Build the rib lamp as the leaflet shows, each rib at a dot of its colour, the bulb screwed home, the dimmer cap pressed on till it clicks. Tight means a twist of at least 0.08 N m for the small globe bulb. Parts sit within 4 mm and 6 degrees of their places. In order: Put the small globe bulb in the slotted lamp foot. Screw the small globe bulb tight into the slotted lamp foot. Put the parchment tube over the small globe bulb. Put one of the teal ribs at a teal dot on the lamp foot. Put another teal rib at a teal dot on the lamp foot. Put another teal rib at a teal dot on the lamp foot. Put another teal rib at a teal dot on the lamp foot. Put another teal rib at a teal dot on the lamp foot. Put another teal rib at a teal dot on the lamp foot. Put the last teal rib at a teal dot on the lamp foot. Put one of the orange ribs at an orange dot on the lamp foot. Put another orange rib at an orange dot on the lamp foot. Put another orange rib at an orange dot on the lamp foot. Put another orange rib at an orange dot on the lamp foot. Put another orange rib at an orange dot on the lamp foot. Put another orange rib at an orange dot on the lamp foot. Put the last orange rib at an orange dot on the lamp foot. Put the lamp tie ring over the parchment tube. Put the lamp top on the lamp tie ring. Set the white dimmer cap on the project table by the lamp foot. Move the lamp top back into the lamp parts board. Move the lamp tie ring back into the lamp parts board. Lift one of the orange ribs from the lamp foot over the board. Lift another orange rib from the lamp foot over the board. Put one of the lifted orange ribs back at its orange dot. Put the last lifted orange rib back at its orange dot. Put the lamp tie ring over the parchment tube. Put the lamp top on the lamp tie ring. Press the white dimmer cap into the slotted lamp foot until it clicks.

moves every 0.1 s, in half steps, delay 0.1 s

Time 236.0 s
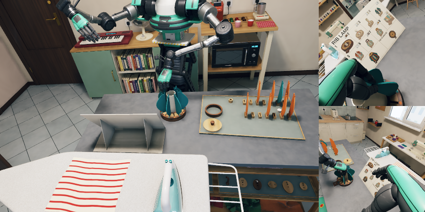C539 R396605551538591518546499411096t515488623i521606624m504606625r487607622l472604602e396611622 L481701533495600498551505586000t516462625i516445626m506455567r490458558l478460553e578627552

Lt501503500i500497500
Lt501504500i500496500
Lt500503500m500500502r500500502l500500502
Li499498500m500502504r500502503l501502503
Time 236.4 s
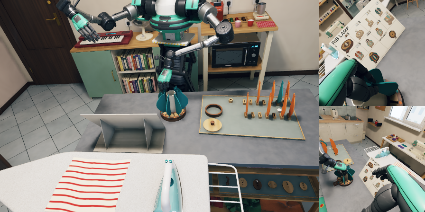C539 R396605551538591518546499411096t515488623i521606624m504606625r487607622l472604602e396611622 L481701533495600498551505586001t516465625i517442626m506455567r490458558l478460553e578627552

Lt499500500m500501505r500503504l501502503
Lm500501504r500502503l501501503
Lr500500502
Lm500500502r500500502
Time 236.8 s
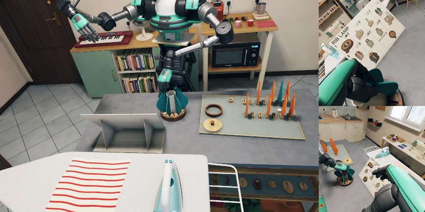C539 R396605551538591518546499411096t515488623i521606624m504606625r487607622l472604602e396611622 L481701533494600498551505586002t515466625i516440626m506457572r490461562l479462557e578627552

Lr500500502l500500502
hold
L500494500r500499501
L500470500r500499501
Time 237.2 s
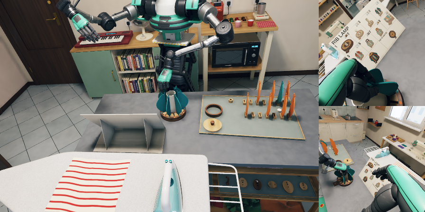C539 R396605551538591518546499411096t515488623i521606624m504606625r487607622l472604602e396611622 L481701533494600498551505586002t515466625i516440626m506457574r490461565l479461559e578627552

L507448498500496500500
L540448496499488499500
L575464494499478499500
L599482492500470500500
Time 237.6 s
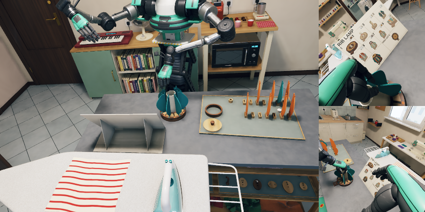C539 R396605551538591518546499411096t515488623i521606624m504606625r487607622l472604602e396611622 L485692532495600497546505589002t515466625i516440626m506457574r491460566l479461559e585623554

L610494492503466500500
L614500490501464499500
L613502491501466499500
L612502490501466499500
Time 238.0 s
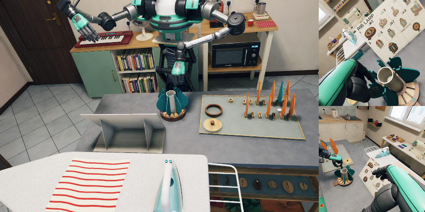C539 R396605551538591518546499411096t515488623i521606624m504606625r487607622l472604602e396611622 L508691531496600496524505597002t515466625i516440626m506457574r491460566l479461559e600619564

L612500490501466499500
L612500490501464499500
L613500491501464499500
L614500490501466499500
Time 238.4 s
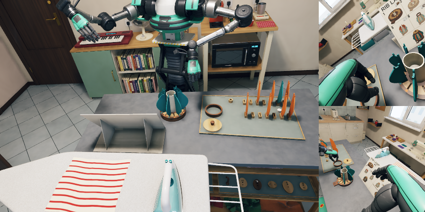C539 R396605551538591518546499411096t515488623i521606624m504606625r487607622l472604602e396611622 L531691529497600496499504600002t515466625i516440626m506457574r491460566l479461559e612612577

L612500490501466499500
L612500490503466497500
L612500490501466499500e527478562
L612500490501466499500
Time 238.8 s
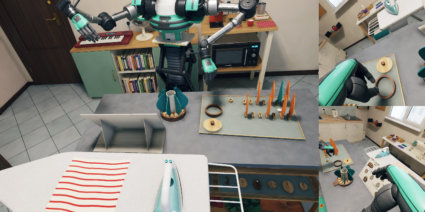C539 R396605551538591518546499411096t515488623i521606624m504606625r487607622l472604602e396611622 L555691527499600497476503597002t515466625i516440626m506457574r491460566l479461559e619606590

L612502490501464499500
L613500489501464499500
L613500489501466499500
L613500489501466499500e508488538
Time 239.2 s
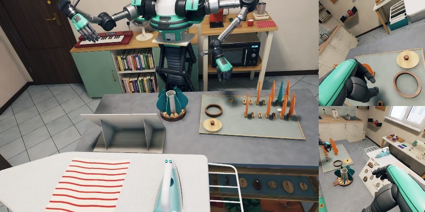C539 R396605551538591518546499411096t515488623i521606624m504606625r487607622l472604602e396612622 L575691526499600497455502589002t515466625i516440626m506457574r491460566l479461559e622602598

L612500490501466499500e507494534
L612500490501466499500e506496531
L613502491501466499500e502494518
L614500490500466500500e502492516
